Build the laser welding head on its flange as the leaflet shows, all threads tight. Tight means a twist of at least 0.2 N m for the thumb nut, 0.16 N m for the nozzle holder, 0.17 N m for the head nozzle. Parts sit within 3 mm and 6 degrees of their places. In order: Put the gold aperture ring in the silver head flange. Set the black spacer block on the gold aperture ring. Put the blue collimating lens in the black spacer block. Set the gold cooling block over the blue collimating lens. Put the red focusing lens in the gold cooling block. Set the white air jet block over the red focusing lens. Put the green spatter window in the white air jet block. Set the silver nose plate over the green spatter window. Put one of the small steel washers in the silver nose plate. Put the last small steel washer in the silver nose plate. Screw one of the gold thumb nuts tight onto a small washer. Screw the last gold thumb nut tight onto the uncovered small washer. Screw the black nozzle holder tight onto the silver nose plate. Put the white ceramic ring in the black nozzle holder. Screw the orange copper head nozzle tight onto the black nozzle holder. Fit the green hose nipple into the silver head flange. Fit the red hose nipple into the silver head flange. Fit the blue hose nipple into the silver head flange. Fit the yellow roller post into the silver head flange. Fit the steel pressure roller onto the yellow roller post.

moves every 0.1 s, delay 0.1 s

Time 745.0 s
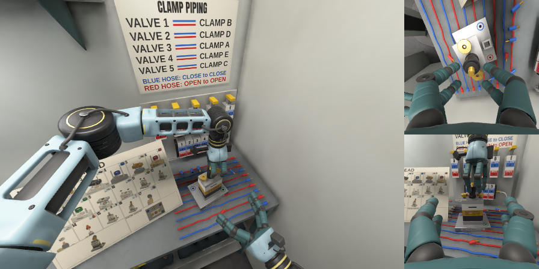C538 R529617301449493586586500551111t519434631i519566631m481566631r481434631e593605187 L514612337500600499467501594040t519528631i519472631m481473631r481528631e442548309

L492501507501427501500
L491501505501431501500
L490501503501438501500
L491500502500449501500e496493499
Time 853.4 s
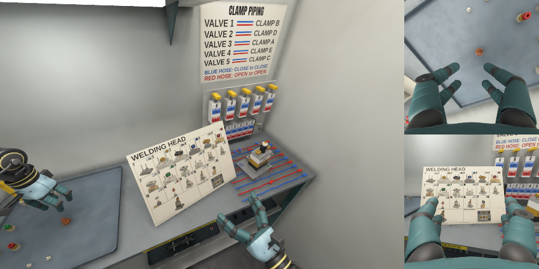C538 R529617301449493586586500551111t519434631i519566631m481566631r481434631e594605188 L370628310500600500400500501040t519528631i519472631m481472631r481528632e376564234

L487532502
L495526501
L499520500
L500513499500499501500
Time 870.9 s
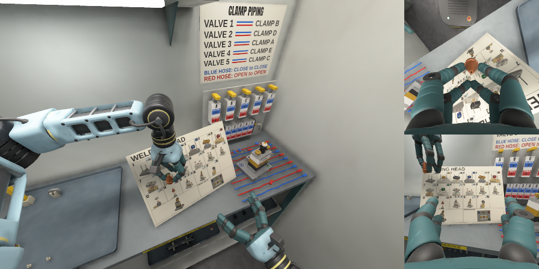C538 R529617301449493586586500551111t519434631i519566631m481566631r481434631e593605187 L479595320499600497401499514019t519517630i519482631m481493630r481504630e407545298

L524502511
L524503512501501500500
L524503513501501500500
L524504512
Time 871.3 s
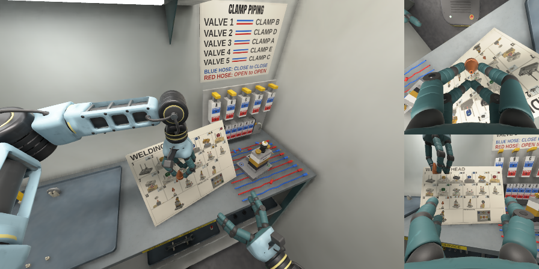C538 R529616301449493586586500551111t519434631i519566631m481566631r481434631e593605187 L486596324499600497401499515019t519517630i519482631m481493630r481504630e414544302

L523504512500501499500
L523503512500502499500
L523503513
L523502513
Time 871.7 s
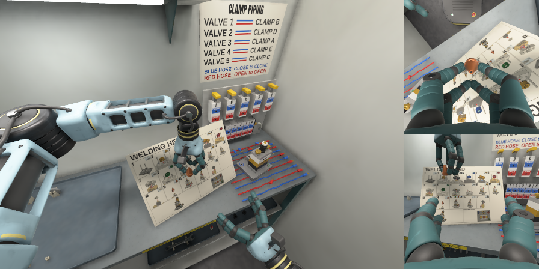C538 R529616301449493586586500551111t519434631i519566631m481566631r481434631e593605187 L493597328499600497401500517019t519517630i519482631m481493630r481504630e422545305

L523502512501501500500
L523502512501501500500
L523503511
L521502510
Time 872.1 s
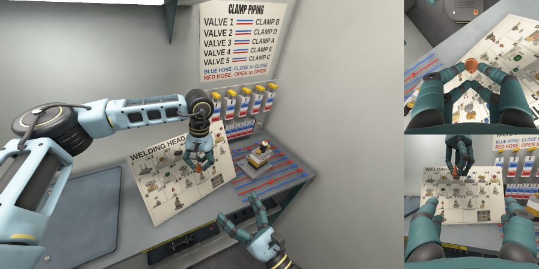C538 R529616301449493586586500551111t519434631i519566631m481566631r481434631e593605187 L500598332499600497402499518019t519517630i519482631m481493630r481504630e430545308

L519502509500501499500
L516501508
L513501506
L510500505501501500500
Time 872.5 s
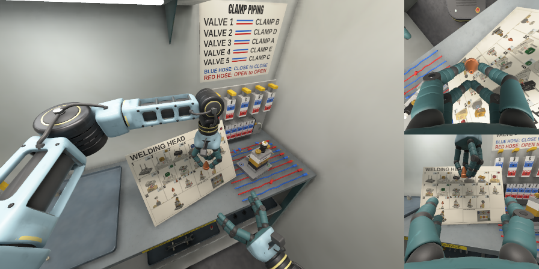C538 R529616301449493586586500551111t519434631i519566631m481566631r481434631e593605187 L507599336499600496402500519019t519517630i519482631m481493630r481504630e436546309

L507500503
L504500502
L502500500
hold
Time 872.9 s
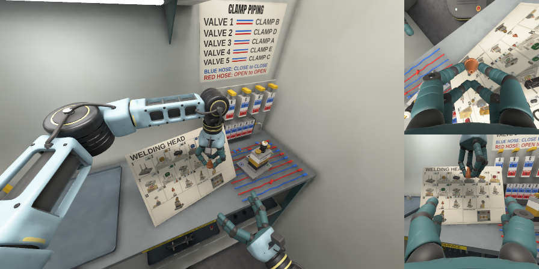C538 R529616301449493586586500551111t519434631i519566631m481566631r481434631e593605187 L509599337499600497402499520019t519517630i519482631m481493630r481504630e438546309

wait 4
L498499499
hold
hold
hold
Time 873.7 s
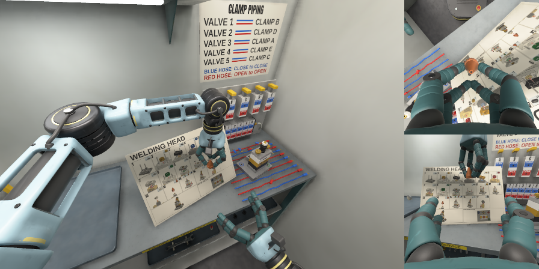C538 R529616301449493586586500551111t519434631i519566631m481566631r481434631e593605187 L509599337499600497402499520019t519517630i519482631m481493630r481504630e438546309

hold
B502498500
B506492500
B513482500
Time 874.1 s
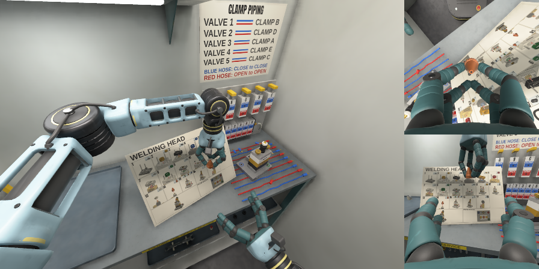C538 R529616301449493586586500551111t519434631i519566631m481566631r481434631e594605188 L509599337499600497402500520019t519517630i519482631m481493630r481504630e439546310

B520472500
B527464499
B532458499
B535452499
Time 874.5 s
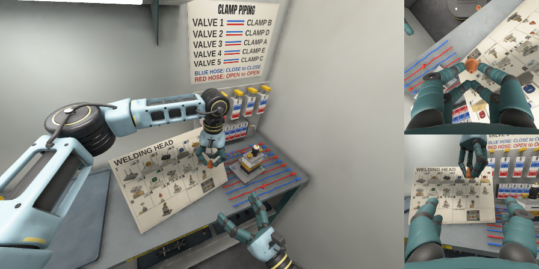C538 R529616301449493586586500551111t519434631i519566631m481566631r481434631e594605188 L509599337499600497402499520019t519517630i519482631m481493630r481504630e439546309

B538448500
B540446500
B540446499
B538448499
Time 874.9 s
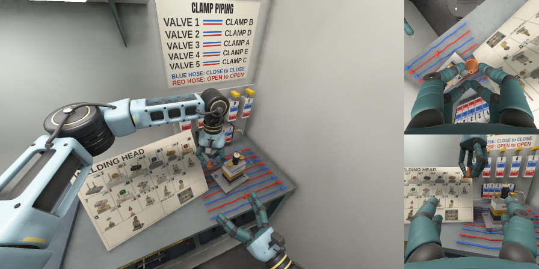C538 R529616301449493586586500551111t519434631i519566631m481566631r481434631e590605185 L509599337499600497402499520019t519517630i519482631m481493630r481504630e435546307

B536452499
B532457500
B527463500
B522471500
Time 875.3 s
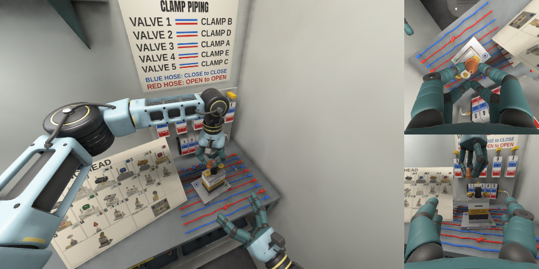C538 R528616300449493586586500551111t519434631i519566631m481566631r481434631e590605185 L508599336499600497402499520019t519517630i519482631m481493630r481504630e435546307

B515480499
B508490500
hold
L496498497500500499500
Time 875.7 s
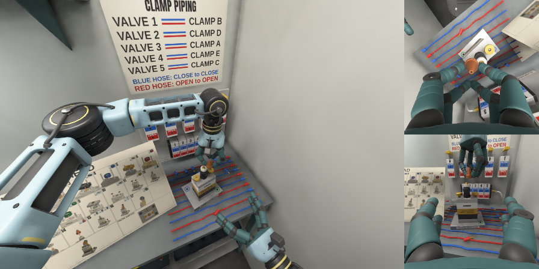C538 R528616300449493586586500551111t519434631i519566631m481566631r481434631e592605186 L508599336499600497402499520019t519517630i519482631m481493630r481504630e436545308

hold
hold
hold
L501500500
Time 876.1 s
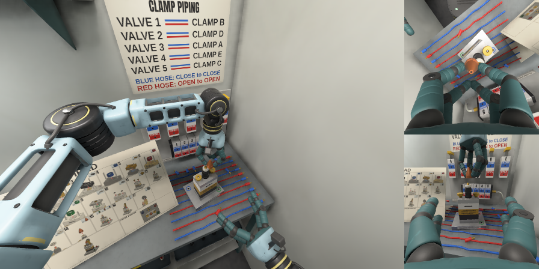C538 R529616301449493586586500551111t519434631i519566631m481566631r481434631e593605187 L509599337499600497402500520019t519517630i519482631m481493630r481504630e437546309

hold
hold
L498499499
L498500500500499500500
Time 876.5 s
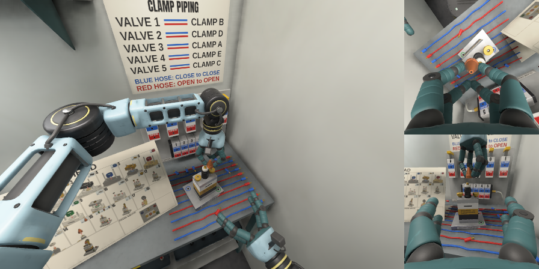C538 R529616301449493586586500551111t519434631i519566631m481566631r481434631e593605187 L509599337499600497402500520019t519517630i519482631m481493630r481504630e438546309

L497501501499498500500
L495501502498496500500
L493501502498495500500
L493502503498495500500
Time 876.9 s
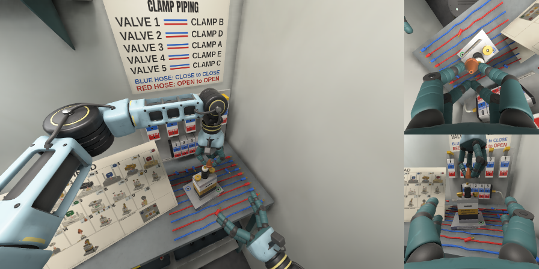C538 R529616301449493586586500551111t519434631i519566631m481566631r481434631e593605187 L507599338499600496401500517019t519517630i519482631m481493630r481504630e437546309

L492502503498494500500
L492503504498494500500
L492503504497494500500
L492503504497494500500
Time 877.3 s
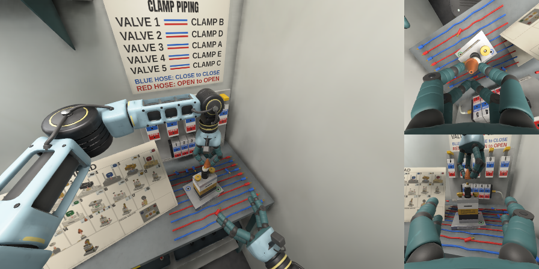C538 R529616301449493586586500551111t519434631i519566631m481566631r481434631e593605187 L505601339500600493401500510019t519517630i519482631m481493630r481504630e436547309

L492503503498494500500
L494504502
L496505501499497500500
L498505500
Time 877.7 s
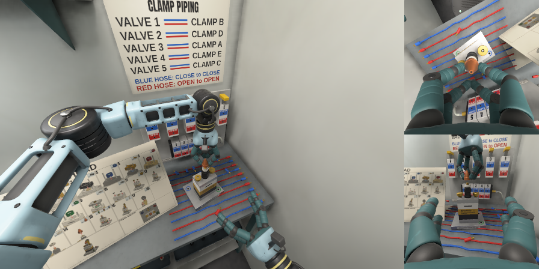C538 R529616301449493586586500551111t519434631i519566631m481566631r481434631e593605187 L503602340500600491400501505019t519517630i519482631m481493630r481504630e435548309

L499504500
L499503499
hold
hold
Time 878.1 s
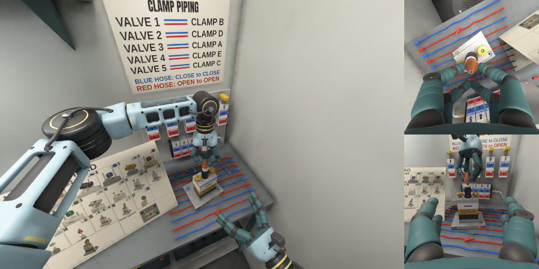C538 R529616301449493586586500551111t519434631i519566631m481566631r481434631e593605187 L503603340500600490400501504019t519517630i519482631m481493630r481504630e435548309

hold
L500500499
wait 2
L500500500
L500501500
L500501499
L499502499
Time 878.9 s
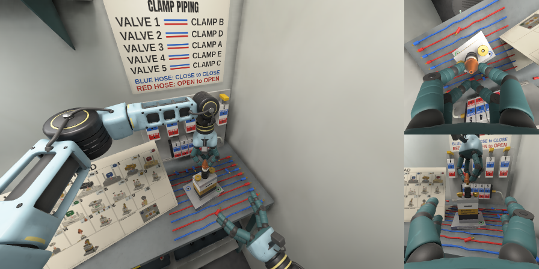C538 R529616301449493586586500551111t519434631i519566631m481566631r481434631e593605187 L503604340500600490400501505019t519517630i519482631m481493630r481504630e435549309

L499502499
L499502499
hold
L499501499
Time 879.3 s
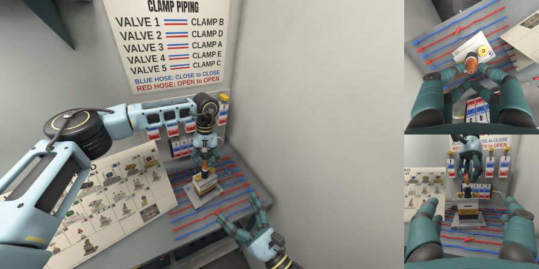C538 R529616301449493586586500551111t519434631i519566631m481566631r481434631e593605187 L503605340500600491400501504019t519517630i519482631m481493630r481504630e435549309

hold
L499501499
hold
L499501499
hold
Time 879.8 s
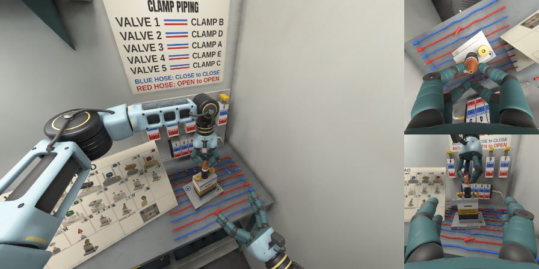C538 R529616301449493586586500551111t519434631i519566631m481566631r481434631e593605187 L503605340500600490400501504019t519517630i519482631m481493630r481504630e435549309

hold
Li500516494r500485492
L500501499500501500500
L500501499500504500500t500491497i500515495m500514493r500486493
L501501499500509500500
L502500499500516500500
L503500498500522500500
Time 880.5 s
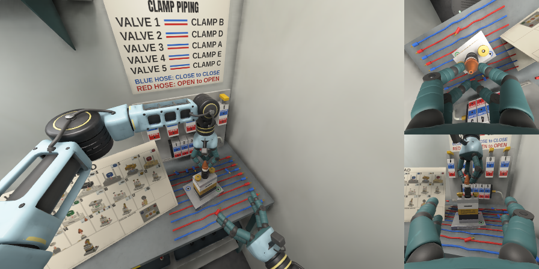C538 R529616301449493586586500551111t519434631i519566631m481566631r481434631e593605187 L504605340499600490401500512019t519517630i519482631m481493630r481504630e436550309

L505500498501530500500
L506500497501536500500
L506500496500540500500
L506500496500541500500
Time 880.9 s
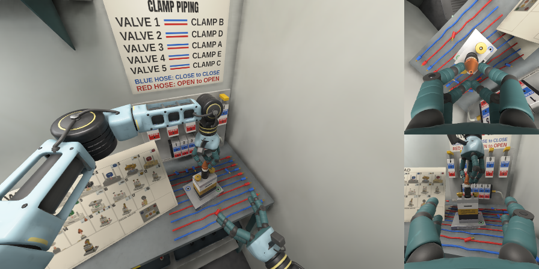C538 R529616301449493586586500551111t519434631i519566631m481566631r481434631e593605187 L505605340496600491408500540019t519517630i519482631m481493630r481504630e439550310

L506500495500542500500
L505500494500542500500
L504500494500542500500
L504500493500542501500
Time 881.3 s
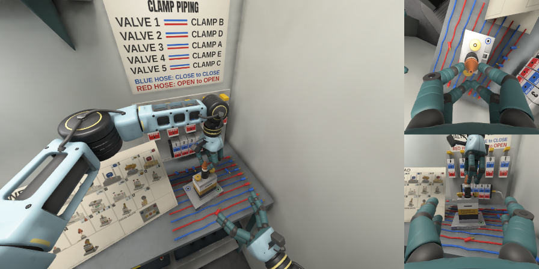C538 R529616301449493586586500551111t519434631i519566631m481566631r481434631e593605187 L508605338492600494440501580019t519517630i519482631m481493630r481504630e442550310

L503500493500542501500
L502500492500542500500
L501500492500542500500
L500500492500542500500
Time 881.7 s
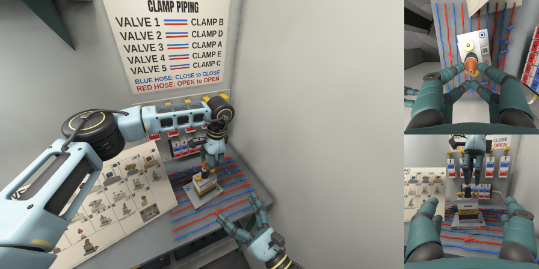C538 R529616301449493586586500551111t519434631i519566631m481566631r481434631e593605187 L509605337490599497475500597019t519517630i519482631m481493630r481504630e442550310

L499500492500542500500
L498501492500542500500
L497501492500542500500
L497500492500542500500
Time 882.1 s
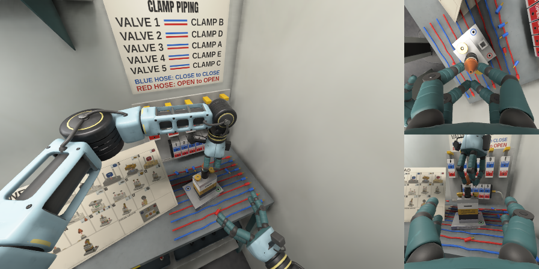C538 R529616301449493586586500551111t519434631i519566631m481566631r481434631e593605187 L509605334490599503526500597019t519517630i519482631m481493630r481504630e441550310

L496500493500542500500
L495500493500542500500
L494500493500542500500
L494500494499543500500
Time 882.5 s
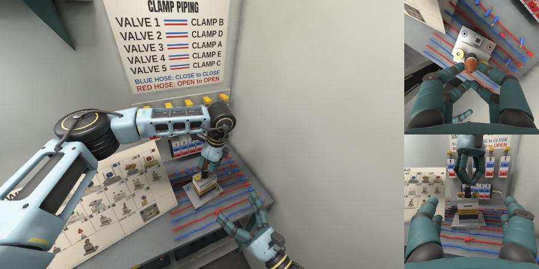C538 R529616301449493586586500551111t519434631i519566631m481566631r481434631e593605188 L508605332491599506562500579019t519517630i519481631m481493630r481504630e438550310

L493500495499542500500
L492500496499542500500
L492500496500542500500
L491500497500542500500
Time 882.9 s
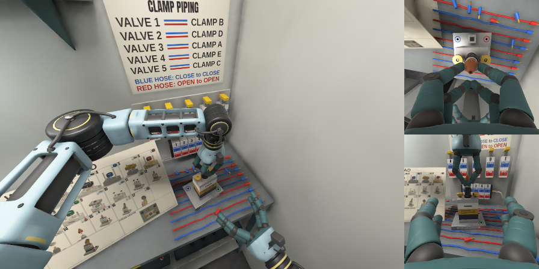C538 R529616301449493586586500551111t519434631i519566631m481566631r481434631e593605188 L506605330495599509590501543019t519517630i519482631m481493630r481504630e434550309

L491500498500542500500
L491500499500542500500e485498497
L491500500500542500500
L491499501500542501500
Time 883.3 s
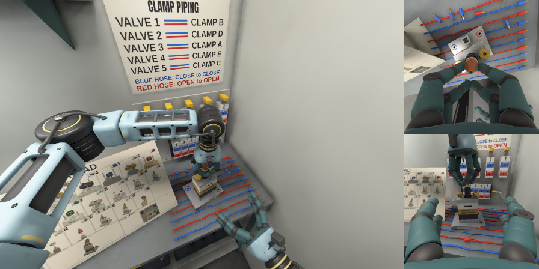C538 R529616301449493586586500551111t519434631i519566631m481566631r481434631e593605188 L504605330499599511600501499019t519517630i519482631m481493630r481504630e429550309

L491499502500542501500
L491499503500542500500
L491499503499542500500
L492499504499542500500
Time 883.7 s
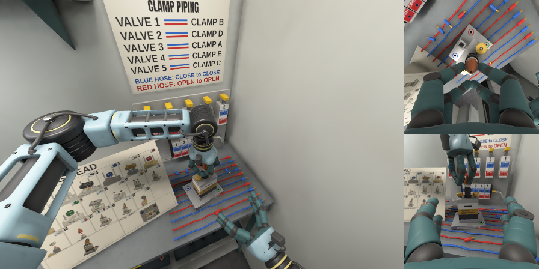C538 R529616301449493586586500551111t519434631i519566631m481566631r481434631e593605188 L501605330504599510587502450019t519517630i519482631m481493630r481504630e425550308

L493500505500542500500
L494500505500542500500
L494500506500542500500
L495500506500542500500
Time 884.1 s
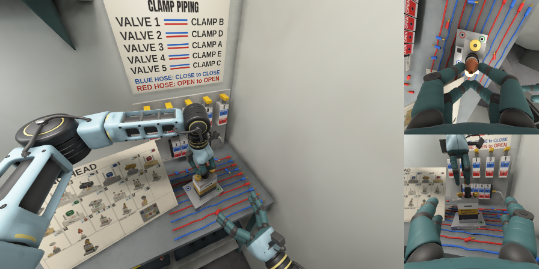C538 R529616301449493586586500551111t519434631i519566631m481566631r481434631e593605187 L499605332507599507560501420019t519517631i519482631m481493630r481504630e422552307

L496500507500542500500
L497500507500542500500
L498500506500542500500
L499500506500542501500
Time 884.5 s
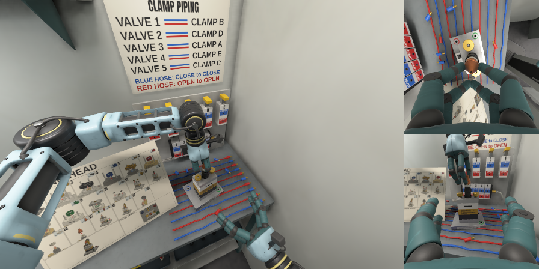C538 R529616301449493586586500551111t519434631i519566631m481566631r481434631e593605187 L498605334509600503519501402019t519518631i519482631m481493630r481504630e422553307

L500500506500542501500
L501500506500542500500
L502500506500542500500e508499502
Re500500501 L502500506500541500500
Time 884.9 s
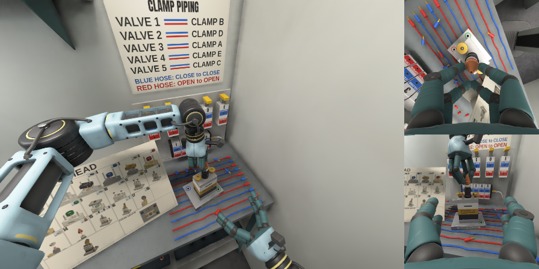C538 R529616301449493586586500551111t519434631i519566631m481566631r481434631e593605187 L498605336509600498474501404019t519517630i519482631m481493630r481504630e423554307

L502500505500538500500
L503500504500533500500
L502500503500526500500
L502500502501520500500
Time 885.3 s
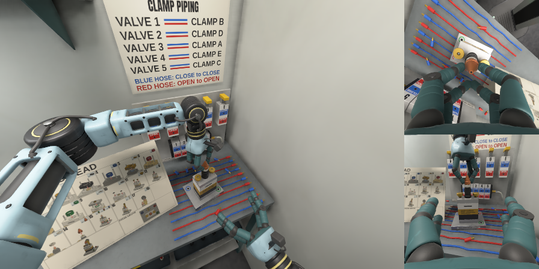C538 R529616301449493586586500551111t519434631i519566631m481566631r481434631e593605187 L499605338508600495438501422019t519517630i519482631m481493630r481504630e426553308

hold
L500500500501507500500
hold
L500500499500501500500
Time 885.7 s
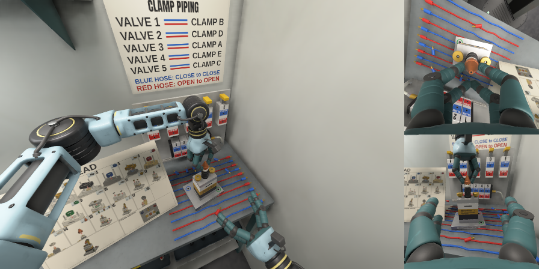C538 R529616301449493586586500551111t519434631i519566631m481566631r481434631e593605187 L500605338507600494428501431019t519517630i519482631m481493630r481504630e427553308

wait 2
Lt500494498i500511496m500510495r500490495
Lt500498500i500504499m500503499r500497499
Lt500501500i500499500m500499500r500501500
Lt500503500i500497500m500497500r500503500
Lt500505500i500495500m500495500r500505500
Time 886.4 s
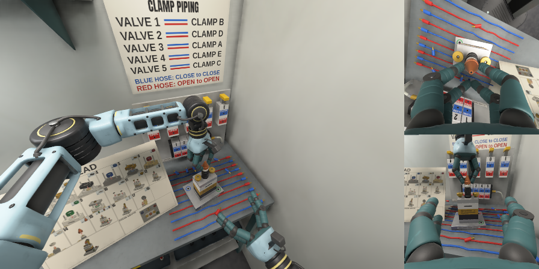C538 R529616301449493586586500551111t519434631i519566631m481566631r481434631e593605187 L500605338507600494428501431024t519520631i519480631m481491631r481507631e427553308

Lt500511500i500490500m500484500r500518500
Lt500508500i500493500r500518500
Lt500502500i500498500m500488500
Lr500507500
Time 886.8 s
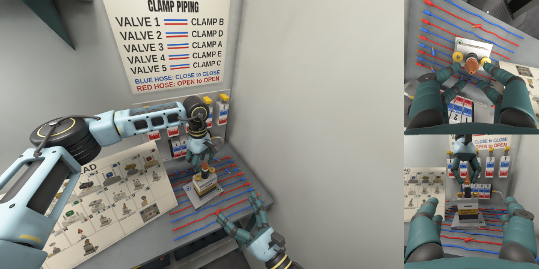C538 R529616301449493586586500551111t519434631i519566631m481566631r481434631e593605187 L500606338507600494428501431039t519528631i519473631m481477631r481523631e427553308

hold
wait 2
L499500499500499500500
L499500498500493501500
L498499497499484501500
